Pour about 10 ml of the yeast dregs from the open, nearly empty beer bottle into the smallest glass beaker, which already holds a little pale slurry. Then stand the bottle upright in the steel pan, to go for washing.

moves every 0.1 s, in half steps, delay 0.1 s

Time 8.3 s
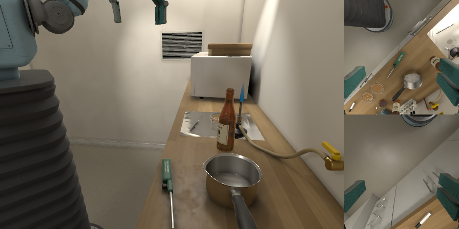C521 R397539255500600500581500559120e363500301 L478489396500600500580500559120e449427448

hold
L500502502500502500500
L509510509504510497500
L521526521509524495500
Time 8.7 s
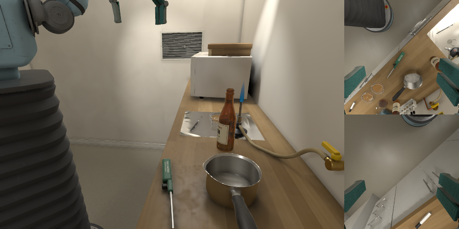C521 R397539255500600500581500559120e363500301 L478489396500600500581500559120e449428448

L537544533515542492500
L550560544519560489500
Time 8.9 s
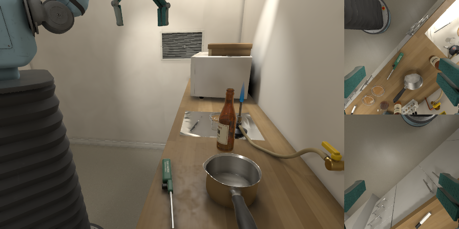C521 R397539255500600500581500559120e363500301 L480491398501600502585498553120e451429449

L561572548524574487500
L571584549530588482500
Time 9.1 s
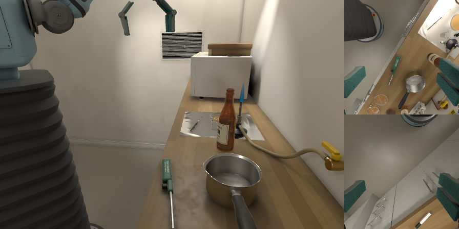C521 R397539255500600500581500559120e363500301 L485497402505600507593493535120e455435451

L576588540534596479500
L577590530538604479500
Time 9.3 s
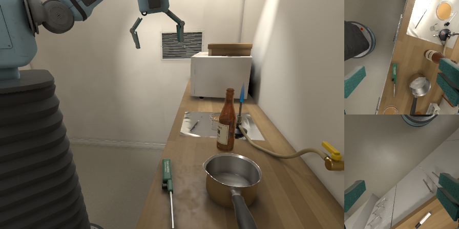C521 R397539255500600500581500559120e363500301 L490504406511599512598488513120e460443454

L573588516541606474500
L564580499541602472500
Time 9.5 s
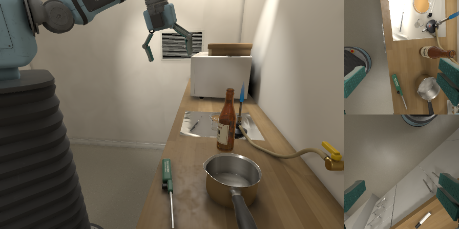C521 R397539256500600500581500559120e363500301 L498513410522596517596482476120e465454456

L557572486540598468500
Re500500502 L543558478540588466500e510632513
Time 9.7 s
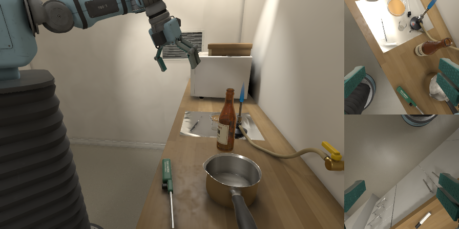C521 R397539255500600500581500559120e363500301 L507524411540590519573482434120e469465458

L531544474538576465500e497632510
L519530473534562467500e491616505
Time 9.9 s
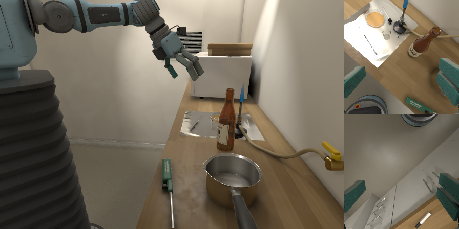C521 R397539255500600500581500559120e363500301 L512531409554583515546486412120e470479459

L511518476530548470500e484600502
L504508481525536472500e482584498
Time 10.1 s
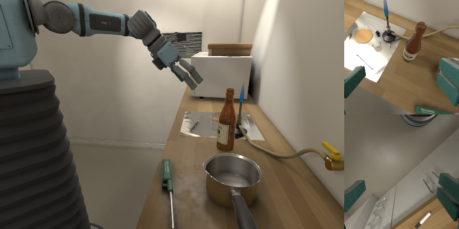C521 R397539255500600500581500559120e363500301 L515534406566575511523494403120e469490460

L500504486521526475500
L499502492514516482500
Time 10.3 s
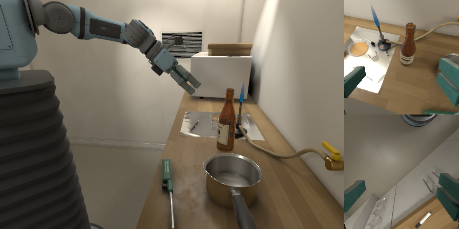C521 R397539255500600500581500559120e363500301 L515535404574567508509502400120e467499460

L499502496509508491500
hold
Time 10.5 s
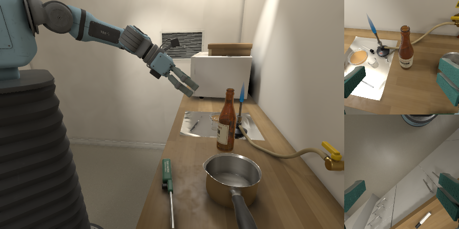C521 R397539255500600500581500559120e363500301 L515536403578562507503507400120e465505459

L500498500500502498500
hold
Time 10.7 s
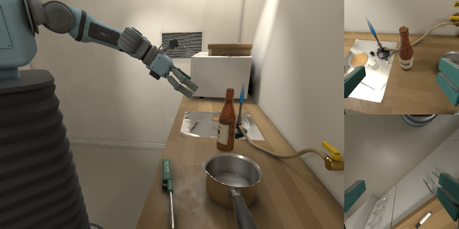C521 R397539255500600500581500559120e363500301 L515536403579561507502508400120e465507459

hold
L510516501499502494500
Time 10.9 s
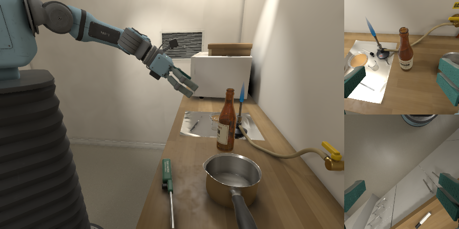C521 R397539255500600500581500559120e363500301 L515535403579560506501508400120e465504460

L522534501498506486500
L531548504497508478500
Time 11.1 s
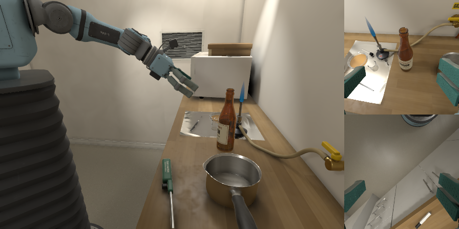C521 R397539255500600500581500559120e363500301 L516537403580559506501508400120e465505460

L535552507496510472500
L536552509493510467500
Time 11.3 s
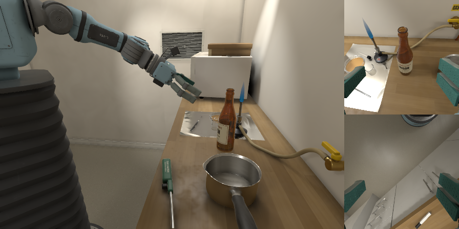C521 R397539255500600500581500559120e363500301 L519541403584554503499507400120e462510461

L532548510491512465500
L523546509492512467500
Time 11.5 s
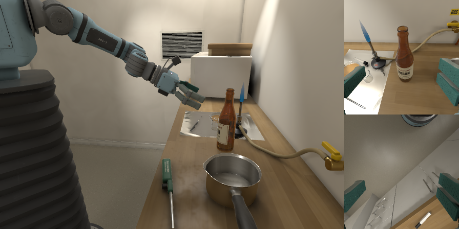C521 R397539255500600500581500559120e363500301 L524547404590544500497505400120e457516463

L517544506492514471500
L508540499493512477500
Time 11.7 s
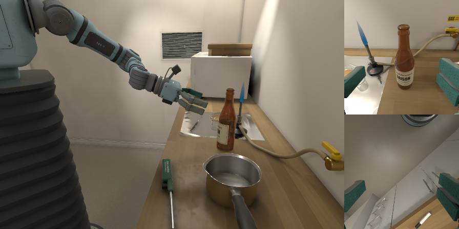C521 R397539255500600500581500559120e363500301 L527551405594533495494503400120e451522464

L503536496494510483500
L499522496497506490500
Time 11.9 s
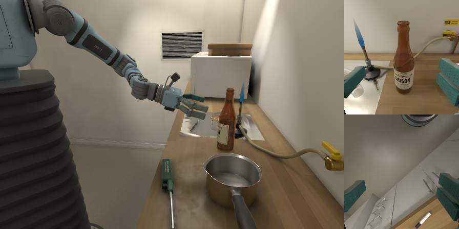C521 R397539255500600500581500559120e363500301 L528555406596525490490501401120e446527463

L498508498
L498502500500502500500
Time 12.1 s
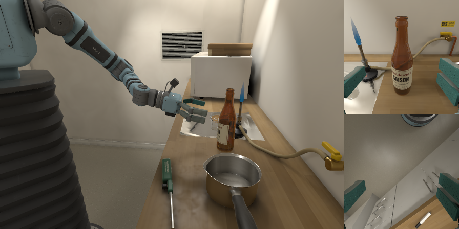C521 R397539255500600500581500559120e363500301 L528558405597521488488500401120e443530462

hold
hold
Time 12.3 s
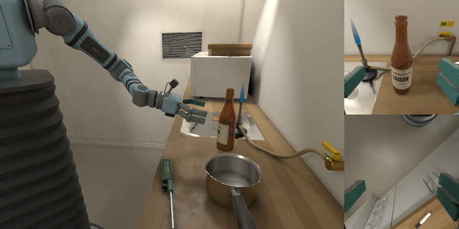C521 R397539255500600500581500559120e363500301 L528558405597521487487500401120e443530463

L512512498
L526524495
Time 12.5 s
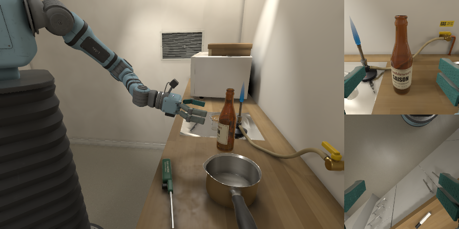C521 R397539255500600500581500559120e363500301 L528558405597521487487500401120e443530463

L544538494
L556546493
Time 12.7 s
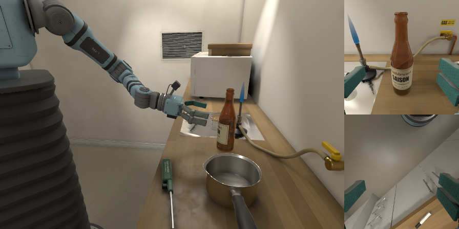C521 R397539255500600500581500559120e363500301 L530561405597521487487500401120e443532460

L559544492
L554534493498500502486
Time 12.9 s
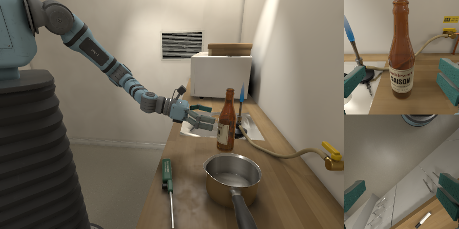C521 R397539255500600500581500559120e363500301 L536565404597520487487501401120e443536455

L548524494
L546516494500500502471
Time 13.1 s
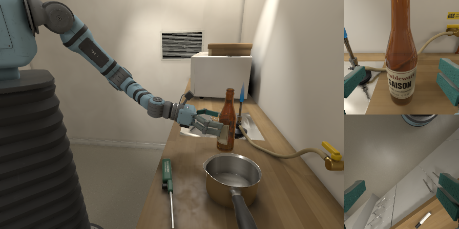C521 R397539255500600500581500559120e363500301 L542569403597520487487500401120e445538450

L540512495
L534508495
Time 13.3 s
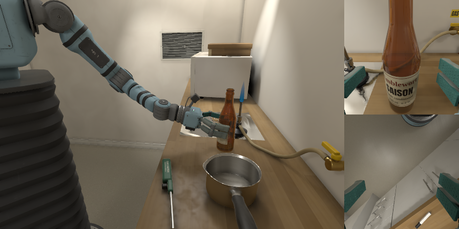C521 R397539255500600500581500559120e363500301 L547571402597520487487500401120e447539445

L520504497
hold
